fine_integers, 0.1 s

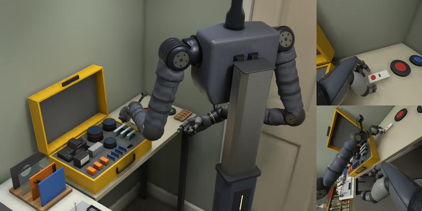R 174 112 159, -51 85 -9, 78 42 -47, 35, tips 15 12 124, 15 81 125, 7 44 74, -10 41 66, -21 39 59. L 520 240 35, 27 -44 -86, -84 -54 1, 26, tips 15 -18 124, 15 -76 125, 6 -43 74, -10 -40 66, -22 -39 59. Base. Camera -1263 836 1290, 78 -32 -53, -37 -93 3
17421,11173,15924,-11538,-12169,-4116,3534,1488,1229,12431,1455,8131,12516,652,4394,7378,-983,4052,6558,-2112,3870,5939,51996,23962,3460,24527,-13460,6774,2645,1520,-1794,12430,1502,-7551,12513,639,-4326,7397,-1021,-4014,6584,-2157,-3893,5940,0,0,0

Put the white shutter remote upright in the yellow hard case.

17433,11194,15921,-11540,-12168,-4113,3534,1500,1225,12427,1457,8148,12518,653,4402,7377,-990,4058,6544,-2084,3873,5940,52182,24048,2949,24406,-13711,6818,1746,1520,-2694,12330,1602,-6651,12413,639,-4326,7197,-1021,-4014,6384,-2057,-3893,5840,1,1,2
